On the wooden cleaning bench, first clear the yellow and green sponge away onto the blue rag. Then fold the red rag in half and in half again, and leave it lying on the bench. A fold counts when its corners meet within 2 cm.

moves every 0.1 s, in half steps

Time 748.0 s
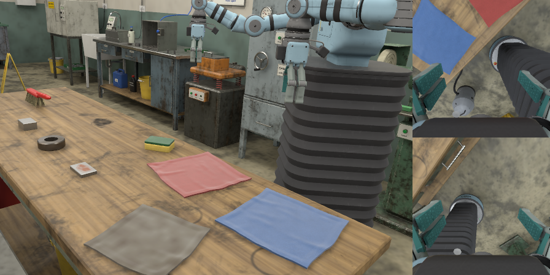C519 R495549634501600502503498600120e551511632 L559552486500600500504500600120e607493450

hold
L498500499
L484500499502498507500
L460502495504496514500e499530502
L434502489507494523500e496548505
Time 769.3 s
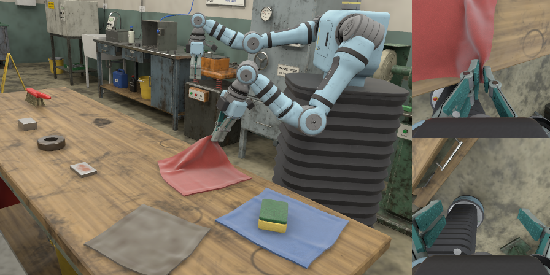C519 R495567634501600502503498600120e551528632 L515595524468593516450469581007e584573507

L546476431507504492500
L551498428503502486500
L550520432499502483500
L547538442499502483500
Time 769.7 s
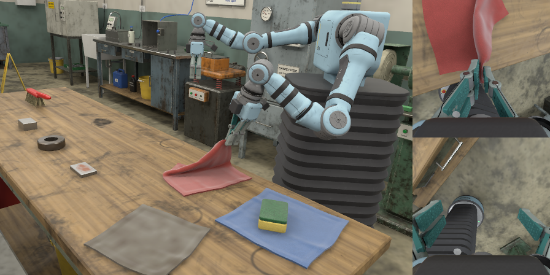C519 R495566633501600502503498600120e551528632 L526593507475595520450470581007e592567485

L539546454499502485500
L530550466497500489500
L521540480497500491500
hold
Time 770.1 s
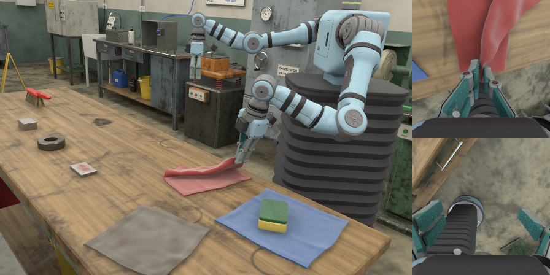C519 R495566633501600502503498600120e551528632 L533602499483597520448474581007e599565479

L503502499
hold
L500500500
hold
L502502501
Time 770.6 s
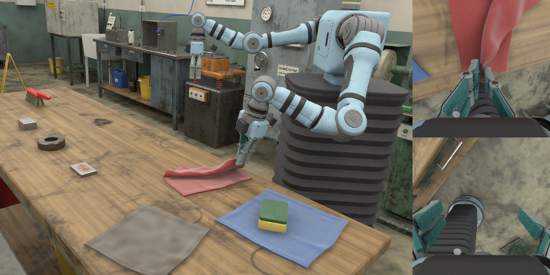C519 R495567634501600502503498600120e551528632 L533603499485597519448476582007e599566480

L508516501497500497500
L512528502496500494500
L514528503498500493500
L511522504498500493528
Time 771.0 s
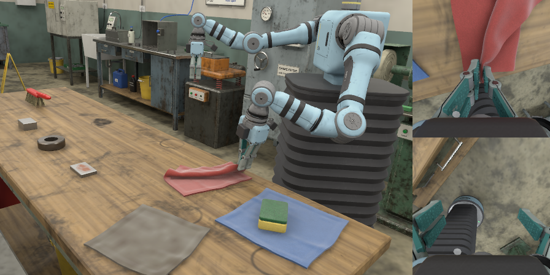C519 R495567634501600502503498600120e551528632 L535608499488598517447479582007e600568482

L508512503
hold
hold
hold
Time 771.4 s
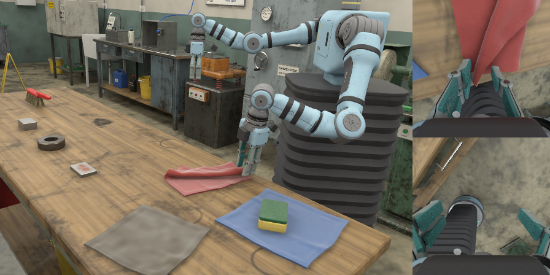C519 R495567634501600502503498600120e551528632 L536610499490598517447480582035e600569483

hold
L501496498500500500506
L506478489501500503500
L505460485501502504511
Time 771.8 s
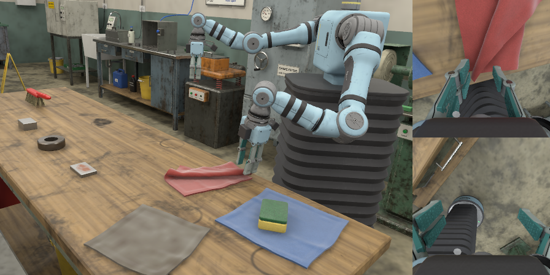C519 R494567634501600502503498600120e551528632 L537606498488598517447480582043e601567481

L482454492497510508500
L453458503492520510500
L427474518485526512500
L410490529482528515500
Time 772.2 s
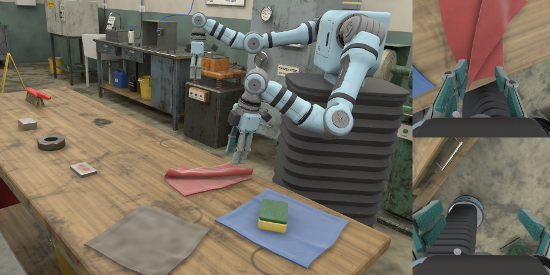C519 R495566633500600502503498600120e551528632 L527599499484598513460481590048e592567485

L408496535479528512500
L410498536476528509503
L415496535472526503500
L415496535468526500500
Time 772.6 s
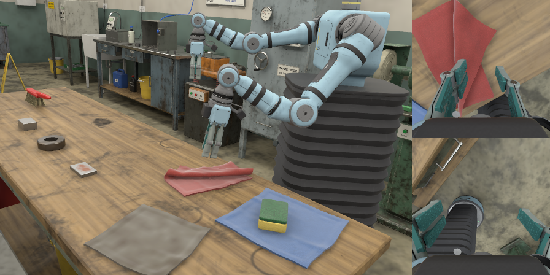C519 R495566634500600502503498600120e551528632 L505599507481598499483497599051e574566506

L417496534469526498500
L422494531472524497500
L432494528475522498500
L446494522481518500505
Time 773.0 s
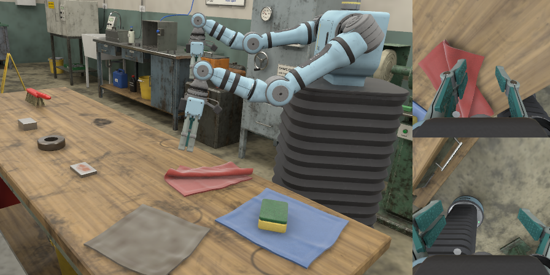C519 R494567634501600502503498600120e551528632 L489598513484597484501516599051e559554521

L470494513489512501500
L492496504
L500500500499500504497
hold
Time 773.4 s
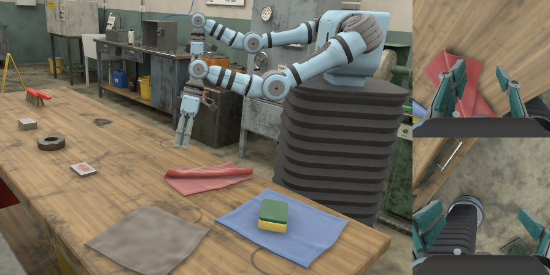C519 R495566634501600502503498600120e551528632 L487598514483597481504520598053e557551524

L500500500
hold
hold
hold
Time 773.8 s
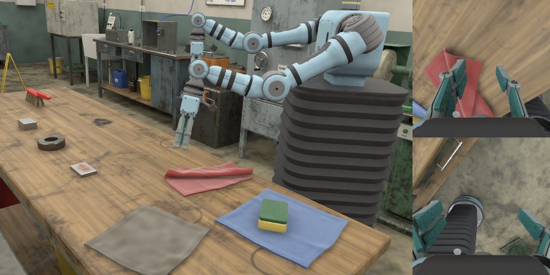C519 R494567634501600502503498600120e551528632 L487598514483597481504520598053e557551524

L501504496500500500504
L504522487503500499500
L510542476
L512552477501500498497
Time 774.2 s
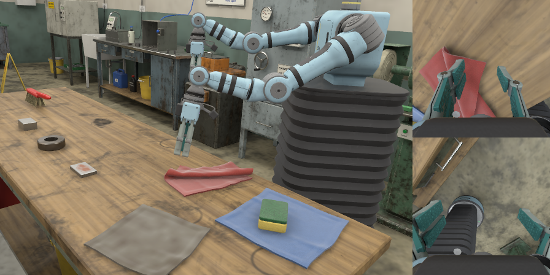C519 R495567634501600502503498600120e551528632 L488604511484597482504519598057e558552522

L509552484501500498500
L503542492
L501532496500500500485
L500518494
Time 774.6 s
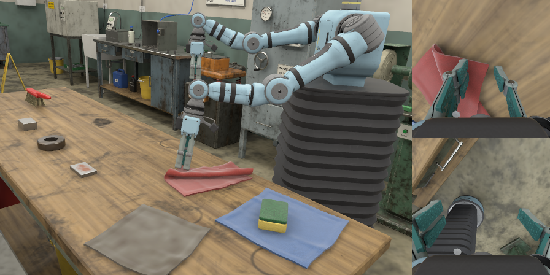C519 R494567634501600502503498600120e551528632 L489613509485597483504518598040e558553521

L500506487499500502477
L499504483
L500504481500500500490
L500502481500500500490
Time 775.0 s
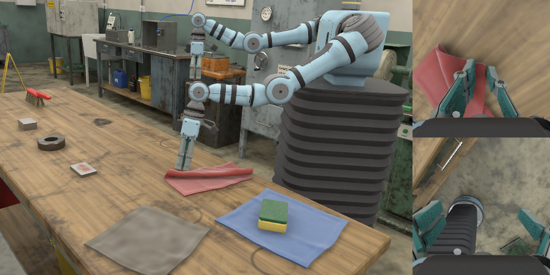C519 R495566634501600502503498600120e551528632 L489614506485597483504518598021e558553519

L499502483500500500490
L499500491500500500493
hold
hold
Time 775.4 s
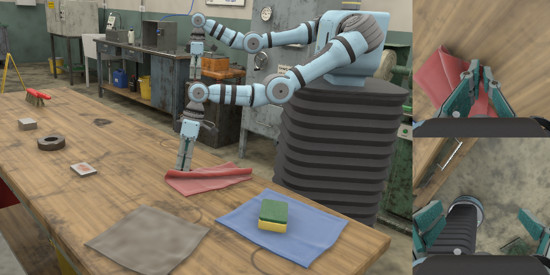C519 R495566634501600502503498600120e551528632 L488614504485597483504518598006e558552517

L500502500500500500495
hold
hold
hold
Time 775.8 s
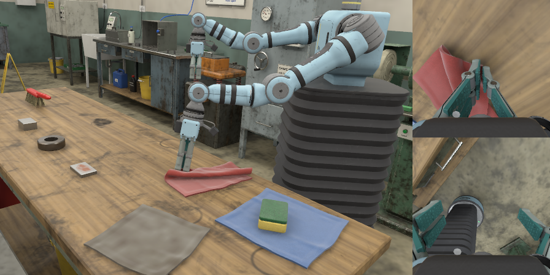C519 R495566634501600502503498600120e551528632 L488614504485597482504518598003e558552517

L505488497502498501500
L510464495504496501500
L514440484508492503500
L521426467512488502500
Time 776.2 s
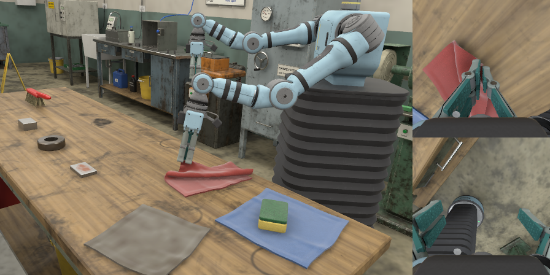C519 R494567634501600502503498600120e551528632 L490606502483597485500515599003e561555515

L526428447515484501500
L528446429518482502500
L524474415520480502500
L518504409520480504500
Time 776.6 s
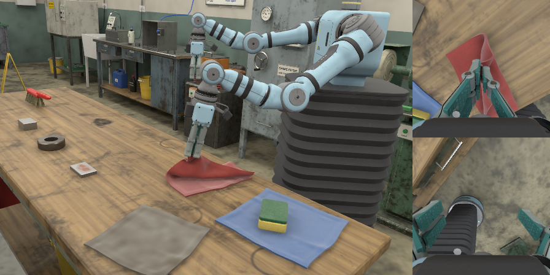C519 R495566634501600502503498600120e551528632 L496595485482598497486501599003e564554499

L510528419517484506500
L506542437513486504500
L504534461507490504500
L501514484
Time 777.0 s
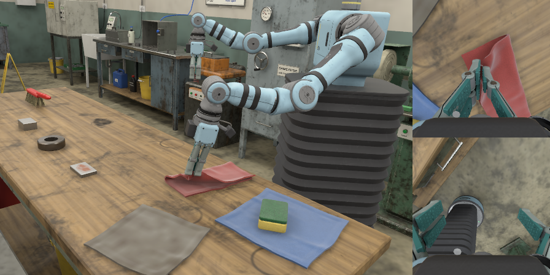C519 R494566633501600502503498600120e551528632 L497602474480598504477491597003e567551490

hold
hold
hold
L501516485502498501500
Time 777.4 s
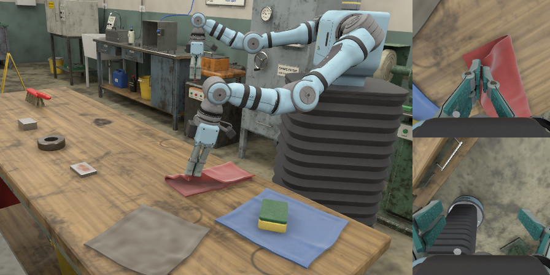C519 R495567634501600502503498600120e551528632 L497603473479598504477492597003e567551490

L503532472504496501500
L504532470504494501500
L502526475504496501532
L503514486
